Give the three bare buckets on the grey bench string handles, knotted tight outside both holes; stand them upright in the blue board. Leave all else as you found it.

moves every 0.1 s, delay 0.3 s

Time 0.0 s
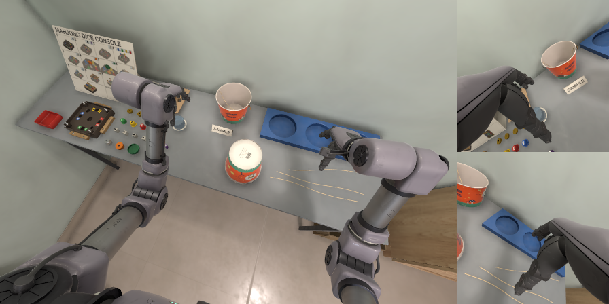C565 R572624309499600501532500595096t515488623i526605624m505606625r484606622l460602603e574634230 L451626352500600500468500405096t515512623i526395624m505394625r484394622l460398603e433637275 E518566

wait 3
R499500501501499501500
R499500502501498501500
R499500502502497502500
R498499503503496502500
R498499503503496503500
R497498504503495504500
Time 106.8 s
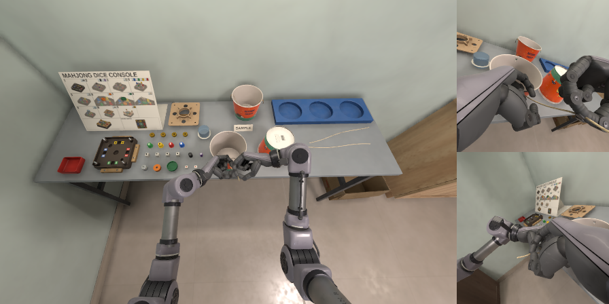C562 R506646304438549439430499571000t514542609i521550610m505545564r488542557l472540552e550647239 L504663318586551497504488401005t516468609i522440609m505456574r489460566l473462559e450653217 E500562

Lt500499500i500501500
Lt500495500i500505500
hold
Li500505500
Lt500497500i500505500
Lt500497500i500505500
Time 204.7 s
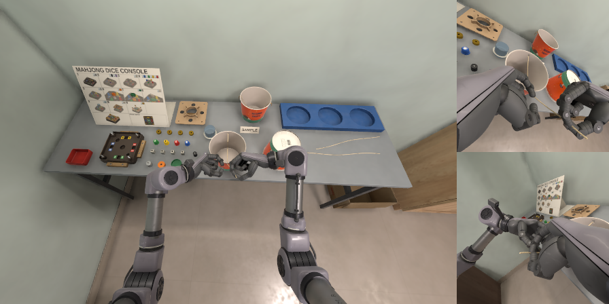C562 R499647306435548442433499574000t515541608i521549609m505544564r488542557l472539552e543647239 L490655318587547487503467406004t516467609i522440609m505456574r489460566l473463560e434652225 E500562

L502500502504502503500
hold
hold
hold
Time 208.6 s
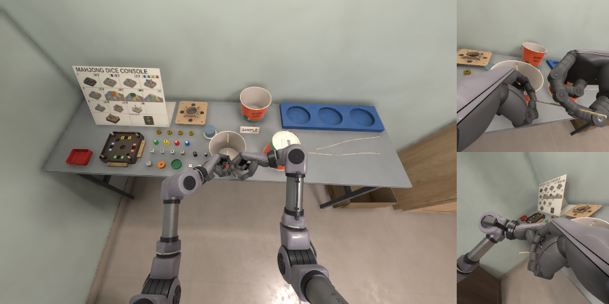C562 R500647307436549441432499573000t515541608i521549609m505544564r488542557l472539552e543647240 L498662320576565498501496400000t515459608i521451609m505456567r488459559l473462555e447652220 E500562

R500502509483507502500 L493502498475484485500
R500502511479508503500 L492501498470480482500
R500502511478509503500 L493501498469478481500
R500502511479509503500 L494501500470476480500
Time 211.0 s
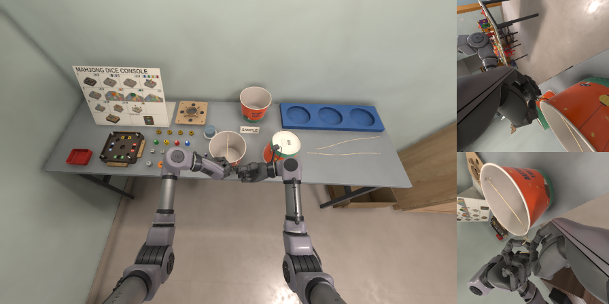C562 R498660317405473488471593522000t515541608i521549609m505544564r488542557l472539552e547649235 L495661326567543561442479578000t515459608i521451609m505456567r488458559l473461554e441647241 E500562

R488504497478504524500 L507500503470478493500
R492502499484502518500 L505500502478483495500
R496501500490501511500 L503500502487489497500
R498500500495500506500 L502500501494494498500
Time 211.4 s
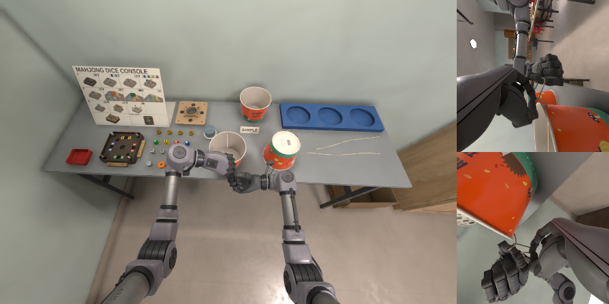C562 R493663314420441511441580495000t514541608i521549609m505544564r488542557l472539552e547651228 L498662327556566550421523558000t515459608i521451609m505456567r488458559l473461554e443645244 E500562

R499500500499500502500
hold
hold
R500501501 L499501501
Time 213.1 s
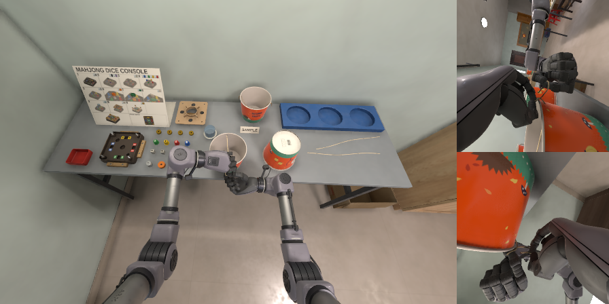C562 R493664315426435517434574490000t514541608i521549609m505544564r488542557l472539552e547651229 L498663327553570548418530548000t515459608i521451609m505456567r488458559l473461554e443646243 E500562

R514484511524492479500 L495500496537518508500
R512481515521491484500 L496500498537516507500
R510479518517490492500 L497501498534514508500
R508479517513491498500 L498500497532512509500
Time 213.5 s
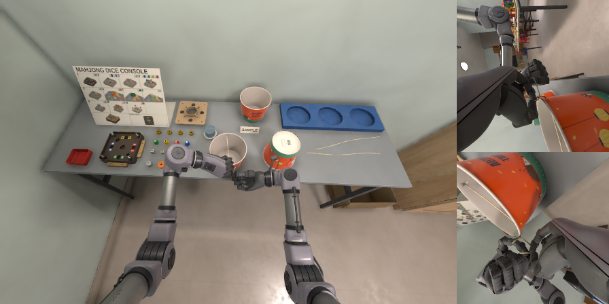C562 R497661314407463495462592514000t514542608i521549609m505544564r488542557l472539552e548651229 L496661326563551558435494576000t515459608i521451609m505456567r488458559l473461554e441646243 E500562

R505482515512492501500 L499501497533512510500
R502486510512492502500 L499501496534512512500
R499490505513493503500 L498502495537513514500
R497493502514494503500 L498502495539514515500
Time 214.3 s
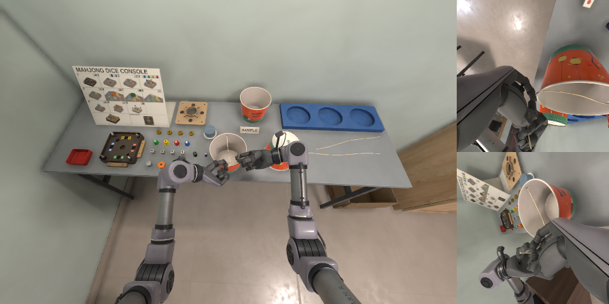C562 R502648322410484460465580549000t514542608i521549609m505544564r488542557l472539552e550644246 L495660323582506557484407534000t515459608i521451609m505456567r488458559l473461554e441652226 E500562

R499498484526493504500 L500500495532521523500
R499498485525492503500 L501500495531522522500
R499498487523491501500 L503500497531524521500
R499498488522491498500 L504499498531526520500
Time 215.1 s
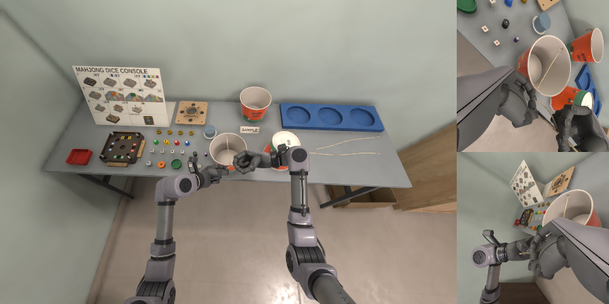C562 R501647311422514439446532578000t514542608i521549609m505544564r488542557l472539552e549647240 L495661318596528510527428436000t515459608i521451609m505456567r488458559l473461554e443653219 E500562

R505499494 L506499495504503502500
R505499495 L505499495
R504499497500500500500 L504499496500500500500
R502499498 L502499497
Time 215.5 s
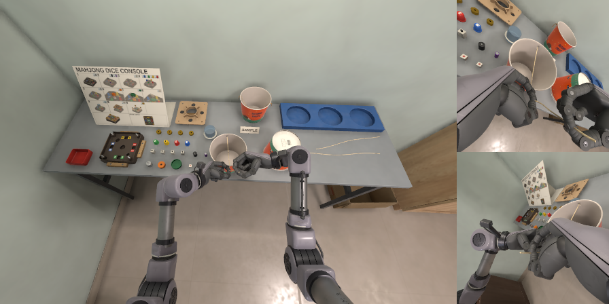C562 R502647308427526437441522578000t514542608i521549609m505544564r488542557l472539552e549647239 L497661316592540499521447418000t515459608i521451609m505456567r488458559l473461554e445653219 E500562

L501499499
hold
R500500500
hold
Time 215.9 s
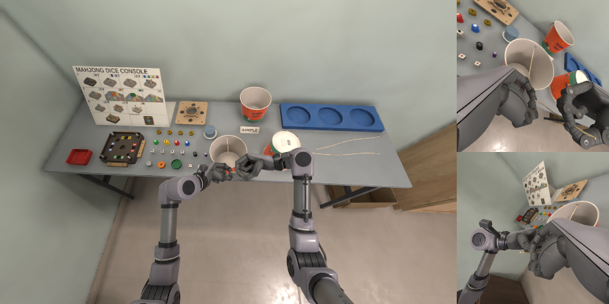C562 R503646306427526437441522578000t514542608i521549609m505544564r488542557l472539552e550648238 L499661314592540498521448417000t515459608i521451609m505456567r488458559l473461554e447653217 E500562

L500500500499500500500
R500501501498500501500 L499501500496497498500
R500501502494501501500 L498501499492492495500
R500502504489503502500 L496502498485484492500
R499503506485504502500 L495502497478477489500
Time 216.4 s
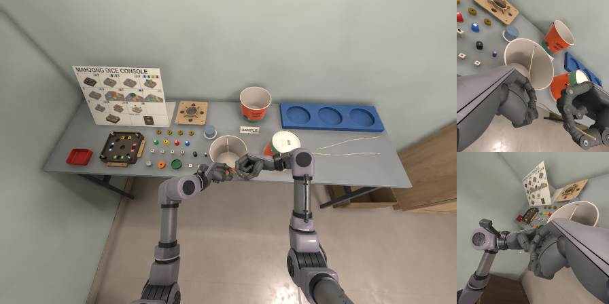C562 R503646306427526437441522578000t514542608i521549609m505544564r488542557l472539552e550648238 L499661314592540498521447418000t515459608i521451609m505456567r488458559l473461554e447653217 E500562

R499504508482504503500 L495502497474473486500
R500503509480505502500 L495502498472472484500
R501502510478506500500 L497501501471473481500
R502500510477506497500 L500500504472476478500
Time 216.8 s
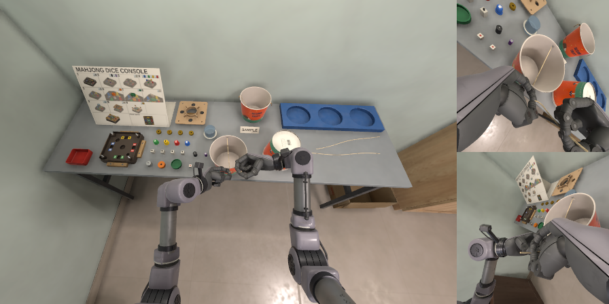C562 R503647308424513437443534575000t514542608i521549609m505544564r488542557l472539552e551647239 L497661314595529514532426441000t515459608i521451609m505456567r488458559l473461554e447653215 E500562

R504499511476506495500 L502499507473477475500
R506499512476506493500 L503499509473478473500
R507503509478506493500 L504500508472480475500
R507508505480506494500 L503500506468482477500
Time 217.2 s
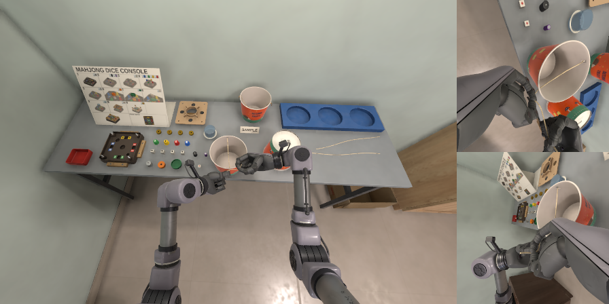C562 R504646313418491444451561562000t514542608i521549609m505544564r488542557l472539552e553646242 L496661316589511545515401494000t515459608i521451609m505456567r488458559l473461554e447653216 E500562

R508513502484506495500 L503500504466484480500
R508517500486505496500 L503501503464486481500
R506519498487506496500 L502500502463487482500
R502521498486508496500 L501499501462487483500
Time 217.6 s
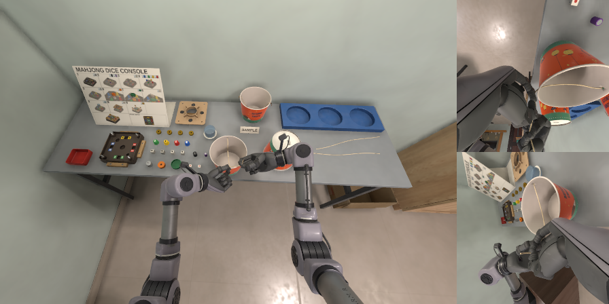C562 R506649316412484455462581545000t514542608i521549609m505544564r488542557l472539552e554645244 L497660320576508564478410537000t515459608i521451609m505456567r488458559l473461554e446652221 E500562

R497524497485510497500 L499498499462486486500
R492525496484511498500 L499498499463485488500
R490527493478512499500 L500498500465485494500
R490527491473513501500 L502498502468485500500
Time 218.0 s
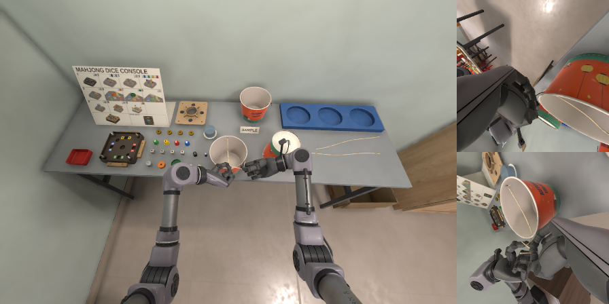C562 R508657316408481467469590532000t514542608i521549609m505544564r488542557l472539552e555646241 L498661320568525569452444567000t515459608i521451609m505456567r488458559l473461554e445651227 E500562

R490527489469514505500 L505498505469485504500
R490524488469513508500 L506500506470487506500
R488515490479509514500 L504500506470494501500
R485504494493506520500 L501500505469502494500
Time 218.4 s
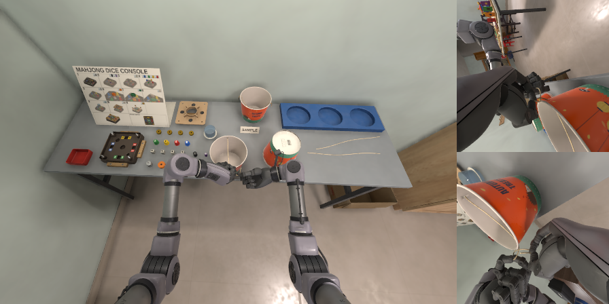C562 R503668314404473492472596505000t514542608i521549609m505544564r488542557l472539552e552649234 L498661321554555563433483572000t515459608i521451609m505456567r488458559l473461554e445649234 E500562

R481494498507504525500 L497501504469508488500
R480489500514503526500 L497501503471511484500
R485489501513502520500 L497501502479509486500
R491492501509501513500 L498501501487506491500
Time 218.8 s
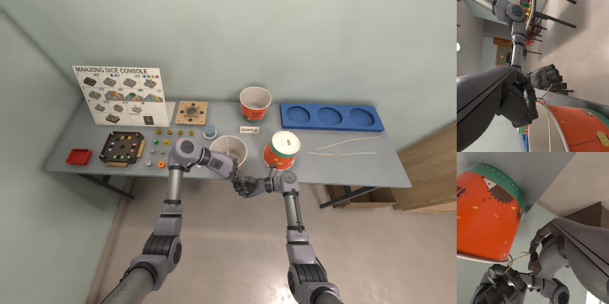C562 R497671311417446511445583490000t514542608i521549609m505544564r488542557l472539552e550651228 L499662322556577529432523570000t515459608i521451609m505456567r488458559l473461554e445641252 E500562

R497497499505500506500 L500501499494503496500
R499499499
hold
L500501500500500500500
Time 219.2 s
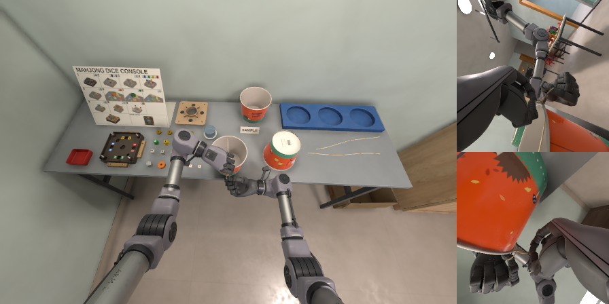C562 R493667311430429504429570502000t514542608i521549609m505544564r488542557l472539552e548650231 L498662321569572507444547569000t515459608i521451609m505456567r488458559l473461554e443635261 E500562

hold
hold
R499500500
R497499500
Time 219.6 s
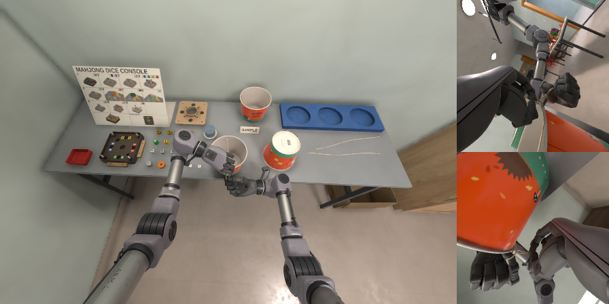C562 R493667311430428503428570503000t514542608i521549609m505544564r488542557l472539552e548650232 L499662321569572506445548568000t515459608i521451609m505456567r488458559l473461554e443634262 E500562

R496497501
R496496502
R498496505
R501496507
R503496508
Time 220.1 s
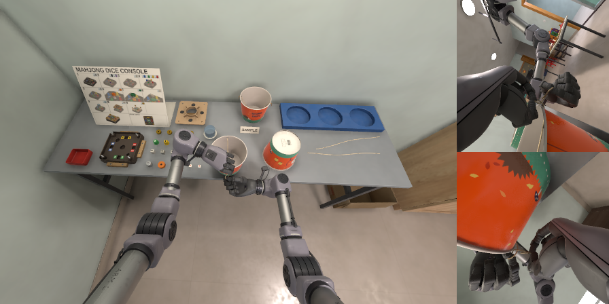C562 R492666311430428503428570503000t514542608i521549609m505544564r488542557l472539552e547650232 L499662321569572506445548568000t515459608i521451609m505456567r488458559l473461554e443634262 E500562

R504497507
R503498505
R502498503
hold
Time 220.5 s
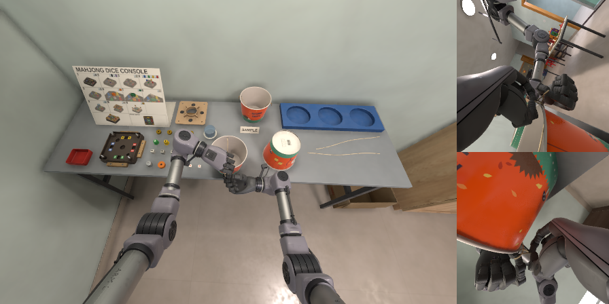C562 R492664314430428503428570503000t514542608i521549609m505544564r488542557l472539552e547649234 L499662321569572506445547568000t515459608i521451609m505456567r488458559l473461554e443634262 E500562

hold
hold
R501501501500499498500
R502500501499498495500
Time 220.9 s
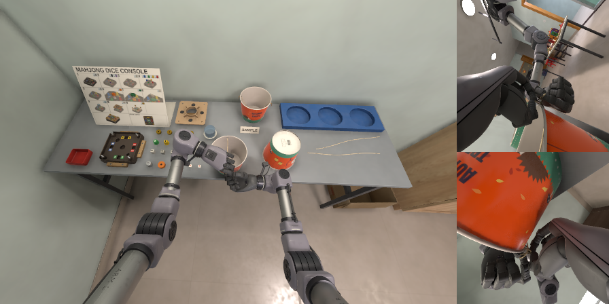C562 R493664315430428503428570503000t514542608i521549609m505544564r488542557l472539552e548649235 L499662321569572506445548568000t515459608i521451609m505456567r488458559l473461554e443634262 E500562

R504499502498495491500
R506500501497493488500 L501499500
R506500502497493486500
R506499503497492485500
R505499503497492486500
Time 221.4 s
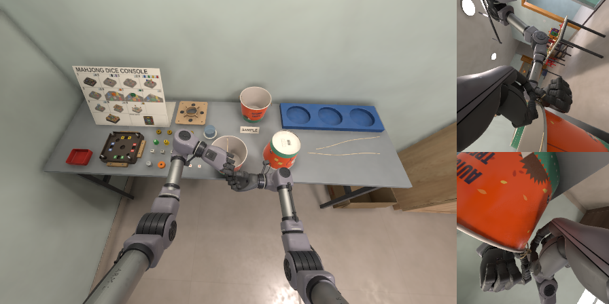C562 R493664315425433501433575499000t514542608i521549609m505544564r488542557l472539552e548648236 L499662321569572506445548568000t515459608i521451609m505456567r488458559l473461554e443634262 E500562

R505499503498493487500 L500499500
R504500501498495490500
R502500500499497493500
Lt501499499i500500499m500500501r500500502l500501501
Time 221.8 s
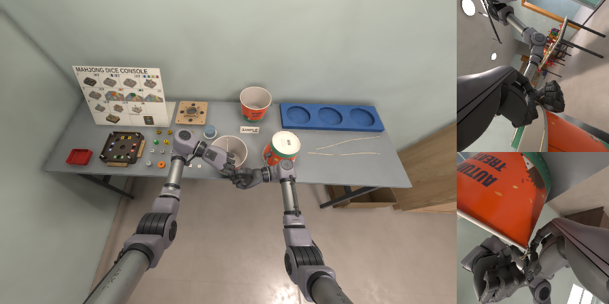C562 R496665316412452494453588488000t514542608i521549609m505544564r488542557l472539552e548647241 L499662321569572506445547568000t515459608i521451609m505456567r488458559l473461554e443634262 E500562

R500500501500499499500 Lt501504500i501494500m500501505r500501505l500501504
R500500501 Lt501508500i501490501m500501507r500501507l500501506
Lt501508500i501490501m500500506
Li501493500
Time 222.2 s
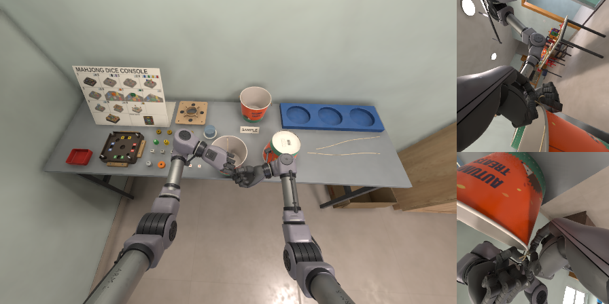C562 R496665316409460491462591485000t514542608i521549609m505544564r488542557l472539552e548646242 L499662321569572506445548568000t515459608i521451609m505456567r488458559l473461554e443634261 E500562

Lt500502500i500497500
hold
Li500501500
Li500501500
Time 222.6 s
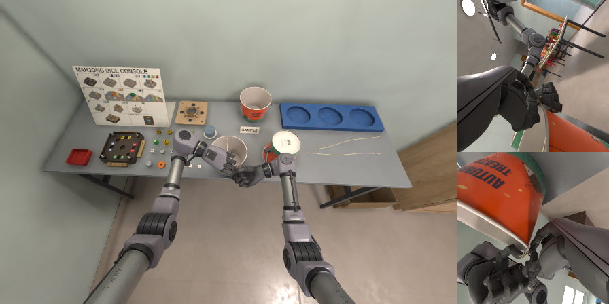C562 R496665317409460491462591485000t514542608i521549609m505544564r488542557l472539552e548646242 L499662321569572506445548568004t516467608i522440609m505456574r489459566l473462560e443634261 E500562

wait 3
L499498499
L496496499
R500499500500501498500 L493493499501497502500
R501498500499501495500 L490491499502493504500
R502496501499502489500 L488492497504485508500
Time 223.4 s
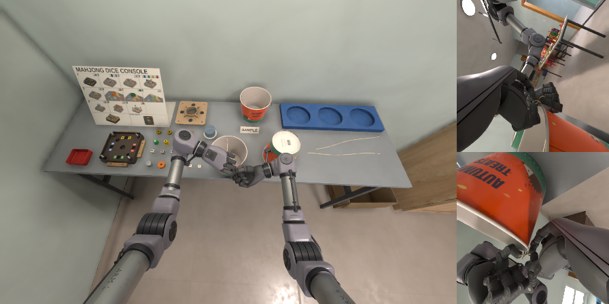C562 R496665317409460491462591485000t514542608i521549609m505544564r488542557l472539552e548646242 L499661321569572506445548568004t516467608i522440609m505456574r489459566l473462560e443635261 E500562

R502495502498503483500 L488493497505479512500
R501494501498504482500 L492493497502474513500
R501496501498504485500 L498494500498472511500t500499500i500501500
R501497501499502491500 L505495502491471508500t500498499i500502499r500500499l500500499
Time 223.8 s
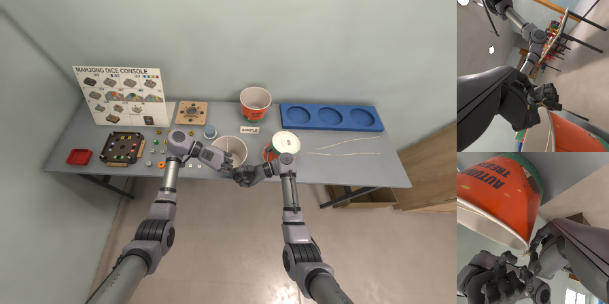C562 R497664317405471493472595484000t514542608i521549609m505544564r488542557l472539552e545647241 L494658321560577519431539561004t516467608i522440609m505456574r489459566l473462560e440642251 E500562

L510496504485472505500t500499500i500501500r500501500l500501500
L513496506482472502500
R500500500500500500500 L513496506481472501500
R500500500 L513496505482473502500
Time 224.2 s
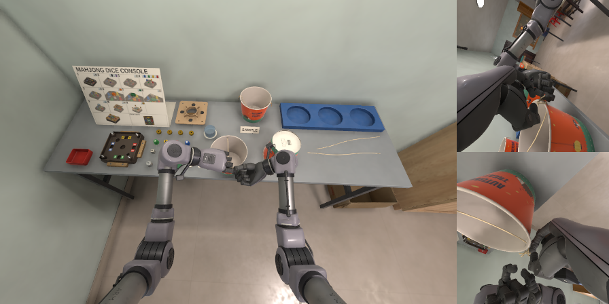C562 R497663318401489498489598483000t514542608i521549609m505544564r488542557l472539552e541647240 L493656321536587533407529524003t516466608i522441609m505456574r489459566l473462559e443646242 E500562

L512497505483476502500
L509498504487481501500
L505498503492488500500
L502499501497495500500
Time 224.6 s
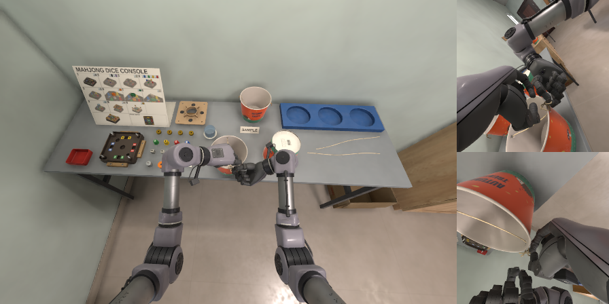C562 R497663318401489498490598483000t514542608i521549609m505544564r488542557l472539552e541647240 L498655323522596519406526478003t515466608i522441609m505456574r489460566l473463560e451646241 E500562

hold
L500500500500500500500
hold
hold
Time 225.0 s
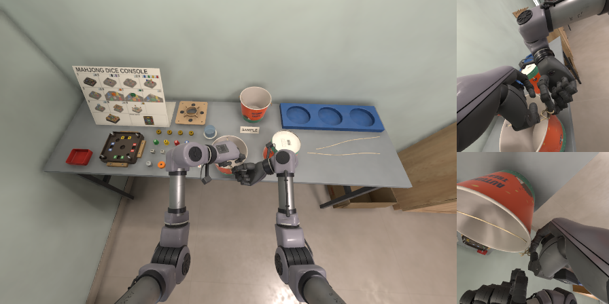C562 R497663318401489498489598483000t514542608i521549609m505544564r488542557l472539552e541647240 L500655324519597513411523462003t515466608i522441609m505456574r489460566l473463560e453645241 E500562

R500500500500502502500
R499500500500504504500
R498500499499508508500
R496499499498511511500
R496499499498513513500
R496499500498513513500
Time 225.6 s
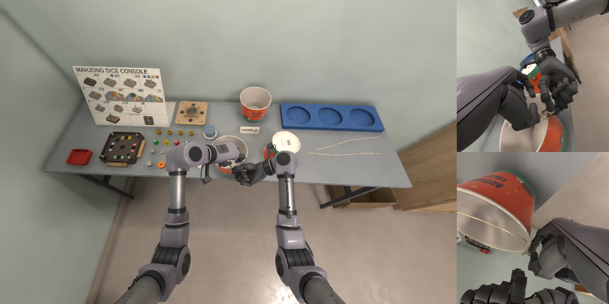C562 R497663318401486501486598483000t514542608i521549609m505544564r488542557l472539552e542647238 L500655324519597513411523462003t515466608i522441609m505456574r489460566l473463560e453645241 E500562

R497500500499510510500
R498500500499506506500
hold
R500500500500501501500
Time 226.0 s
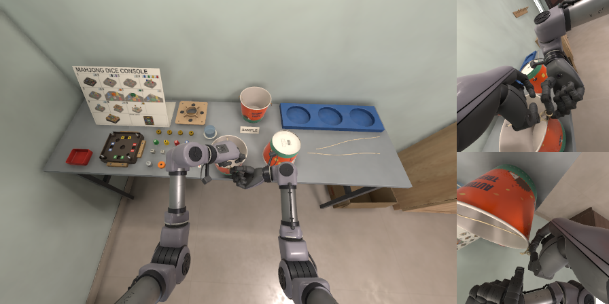C562 R495662319407468520465592485000t514542608i521549609m505544564r488542557l472539552e544651228 L500655324519597513410523462003t515466608i522441609m505456574r489460566l473463560e453645241 E500562

hold
hold
L499501501499497499500
L496502503498493498500
